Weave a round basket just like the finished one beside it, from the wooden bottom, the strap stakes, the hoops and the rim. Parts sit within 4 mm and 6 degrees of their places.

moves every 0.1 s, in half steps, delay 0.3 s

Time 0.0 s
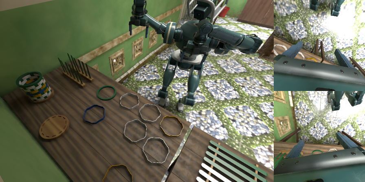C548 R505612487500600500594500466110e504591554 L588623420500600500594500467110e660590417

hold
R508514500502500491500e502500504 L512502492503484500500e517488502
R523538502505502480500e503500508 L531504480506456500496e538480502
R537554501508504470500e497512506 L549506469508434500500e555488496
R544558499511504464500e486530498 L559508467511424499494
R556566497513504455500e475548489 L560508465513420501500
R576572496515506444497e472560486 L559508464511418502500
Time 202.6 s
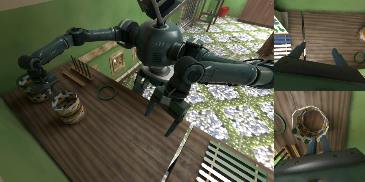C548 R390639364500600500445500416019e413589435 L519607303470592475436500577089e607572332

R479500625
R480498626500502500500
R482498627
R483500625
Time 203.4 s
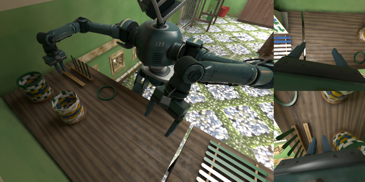C548 R382638416500600499443499418019e409593486 L519607304470592475436500577089e607572332

R480500621
R480502621
R483504616503502499500
R485508597503502499503e539518543
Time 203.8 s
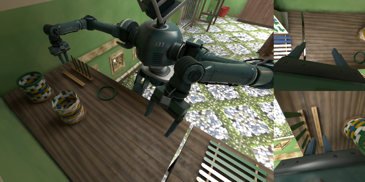C548 R378638442500600499442500418023e417596505 L519607303470592475436500577089e607572332

R489516566
R494516535500500500497 L500500500
R498508513
R499502502
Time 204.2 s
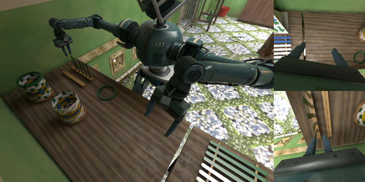C548 R375639466500600500441500419025e426600518 L519607304470592475436500577089e607572332

hold
hold
hold
R501510498
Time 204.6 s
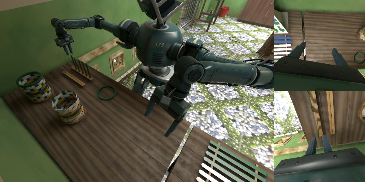C548 R374641470500600499441500419022e428601520 L519607304470592475436500577089e607572332

R503520499
R502524501
R500520500
R501512498
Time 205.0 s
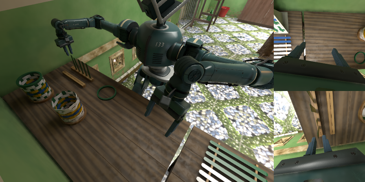C548 R374642470500600500441500419022e428601520 L519607304470592475436500577089e607572332

hold
R500500500
R500500500500502500478
hold
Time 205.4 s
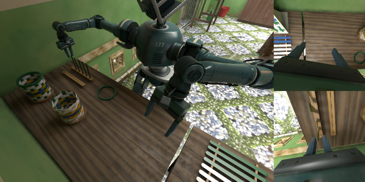C548 R374646470500600500441500419022e429601521 L519607304470592475436500577089e607572332

R500500500
hold
hold
hold
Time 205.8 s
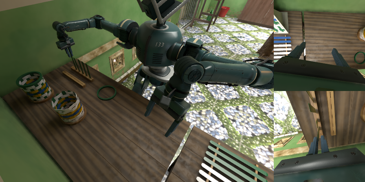C548 R374646470500600500441500420007e429601521 L519607304470592475436500577089e607572332

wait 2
R500498500e500500500 L500498500e500496500
R500488500e500490500 L500488500e500488500
R500474500e500476500 L500474500e500474500
R500462500e500464500 L500462500e500464500
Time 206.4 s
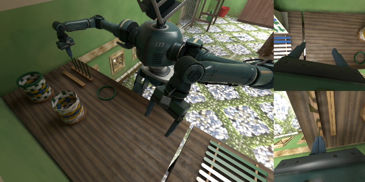C548 R374646470500600500441500419000e429601521 L519607304470592475436500577089e607572332

R500454500e498460499 L500454500e498458499
R500450500e498458499 L500450500e498456499
R500450500e500456500 L500450500e500454500
R500456500e500456500 L500456500e500456500
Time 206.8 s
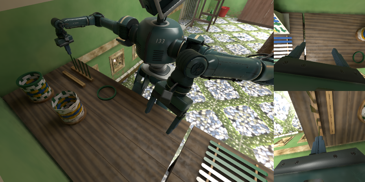C548 R374639470500600500441500419000e429596521 L519600304470592475436500577089e607567332

R500456500e500456500 L500456500e500456500
R500456500e500456500 L500456500e500456500
R500458500e500456500 L500458500e500456500
R500458500e500456500 L500458500e500456500
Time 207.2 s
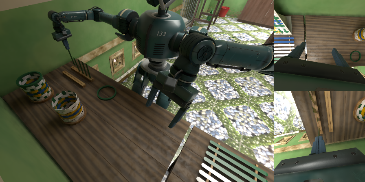C548 R374629470500600500441500419000e429587520 L519590304470592475436500577089e607558332

R500454500e500454500 L500454500e500456500
R500456500e500456500 L500456500e500456500
R500458500e500456500 L500458500e500456500
R500458500e500456500 L500458500e500456500
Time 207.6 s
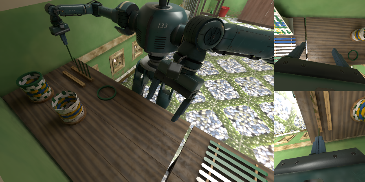C548 R374620470500600500441500419000e429578520 L519580304470592475436500577089e607548332

R500462500e500456500 L500462500e500458500
R500472500e502460501 L500472500e503464499
R500484500e502476501 L500484500e503478499
L500496500
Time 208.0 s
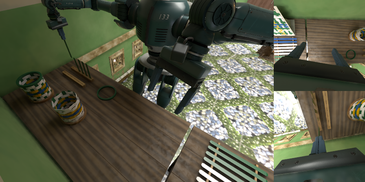C548 R374610470500600500441500419000e429568520 L519571304470592475436500577089e607539332

hold
hold
hold
R501496498500498500500
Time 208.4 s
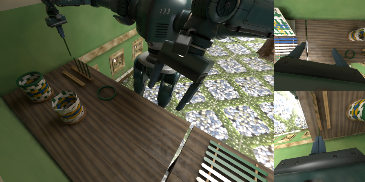C548 R374608470501600500441500419000e429563521 L519569304470592475436500577089e608534332

R501478494500496500500
R505460480500492500500
R511468443500488500500
R519486407500486500500
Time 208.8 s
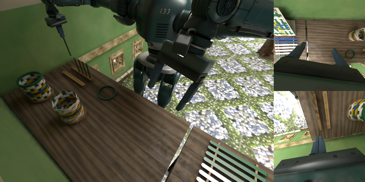C548 R374607470500600500441500419000e429563520 L519568304470592475436500577089e608534332

R523496387500486500500
R523500385500486500500
R526500384500486500500
R527502382500484500500
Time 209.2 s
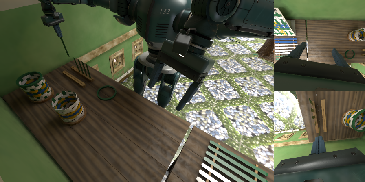C548 R377602456500600500449500414000e424561515 L519568304470592475436500577089e608534332

R525502381500484500500
R525502381498486499500
R525498381498486499500
R524498383500484500500e476480405
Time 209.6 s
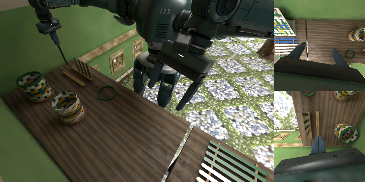C548 R383602431500600500459500409000e414557501 L519568304470592475436500577089e607534332

R525500381499484502500
R525498381499486502500
R525500381498486499500
R526500380498484499500
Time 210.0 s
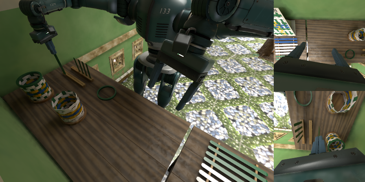C548 R388602406501600500469501405000e408554480 L519568304470592475436500577089e607534332

R524498383499484502500
R526496384499484502500
R524498383499486502500
R523500382498486499500
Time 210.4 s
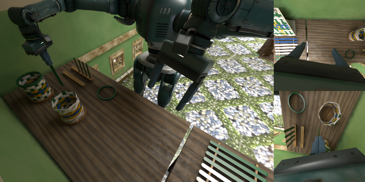C548 R394602380501600500480500402000e407552457 L519568304470592475436500577089e608534332

R521502395498486499500
R517506413499488502500
R509516444499492502500
R501524474
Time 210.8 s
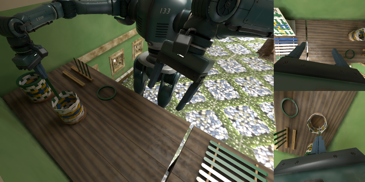C548 R399602355501600500490500400000e415552431 L519568303470592475436500577089e608534332

R497520492
hold
R500500500499500502500
hold
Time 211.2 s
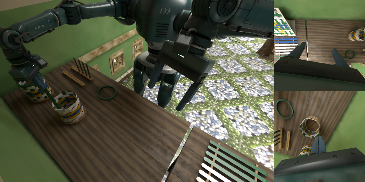C548 R401605345501600500495500400000e424553416 L519568303470592475436500577089e608534332

hold
R499502502
R499504502
R499504502
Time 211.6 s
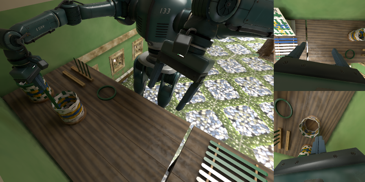C548 R401606345500600500495500400000e424554416 L519568304470592475436500577089e608534332

hold
hold
R499502502
R499504502
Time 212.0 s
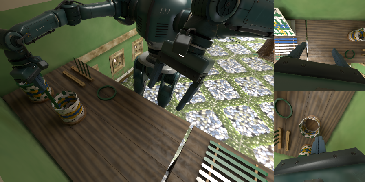C548 R401606345500600500495500400000e424554417 L519568304470592475436500577089e608534332

R499504502
hold
hold
hold
hold
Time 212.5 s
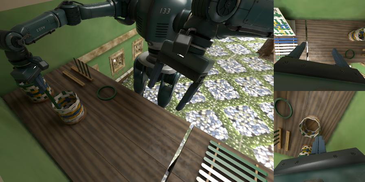C548 R401607345500600500495500400000e423554417 L519568304470592475436500577089e608534332

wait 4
R503502499
R503504499
hold
R500502500
hold
hold
hold
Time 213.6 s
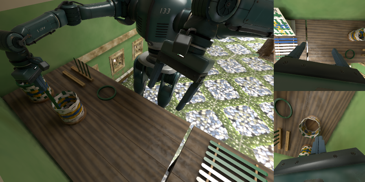C548 R401607345500600500495500400000e423555417 L519568304470592475436500577089e608534332

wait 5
R500502500e500498500 L500502500e499504502
R500512500e500508500 L500510500e499512502
R500524500e500522500 L500524500e500524500
R500536500e500534500 L500536500e500536500
R500546500e500544500 L500548500e501546498
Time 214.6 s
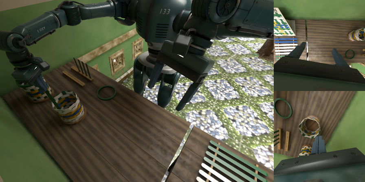C548 R401608345500600500495500400000e423554417 L519569304470592475436500577089e608534332

R500552500e500548500 L500554500e501548498
R500548500e500544500 L500548500e500544500
R500548500e500546500 L500546500e500544500
R500544500e500544500 L500542500e500542500
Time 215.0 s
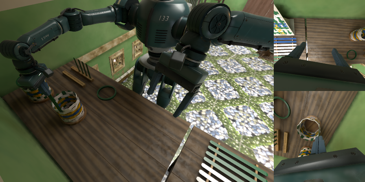C548 R401616345500600500495500400000e423561417 L519577304470592475436500577089e608541332

R500540500e500540500 L500538500e500540500
R500538500e500540500 L500538500e500540500
R500540500e500542500 L500540500e500542500
R500540500e500542500 L500542500e500542500
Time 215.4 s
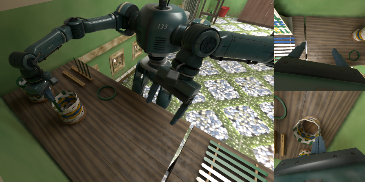C548 R401627345500600500495500400000e423571417 L519587304470592475436500577089e608551332

R500540500e500540500 L500542500e500540500
R500540500e500540500 L500542500e500540500
R500542500e500540500 L500540500e500540500
R500538500e500538500 L500538500e500538500
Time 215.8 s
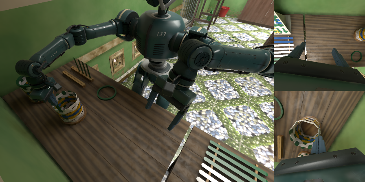C548 R401635345500600500495500400000e423580417 L519596304470592475436500577089e608559332

R500534500e500536500 L500534500e500536500
R500524500e500530500 L500524500e497532501
Re500518500 Le497520501
R500502500 L500502500
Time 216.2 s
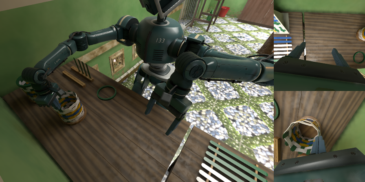C548 R401643345500600500495500400000e423588417 L519604304470592475436500577089e608568332

hold
hold
hold
R500500500500500500515
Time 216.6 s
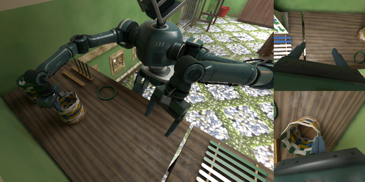C548 R401645345500600500495500400000e423592417 L519606304470592475436500577089e607572332

R500500500
hold
hold
hold
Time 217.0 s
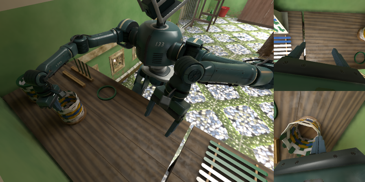C548 R401646345500600500495500400005e423592417 L519607304470592475436500577089e607572332

hold
R498478508
R497460521500502500500
R490462557500508500504
R485482592500514500500
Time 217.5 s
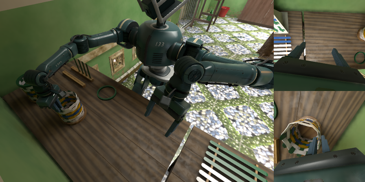C548 R401645345500600500495500400015e423592417 L519607303470592475436500577089e607572332

R480492617500516500500
R482498622501518498500
R483500620501518498500
R483500620501518498500
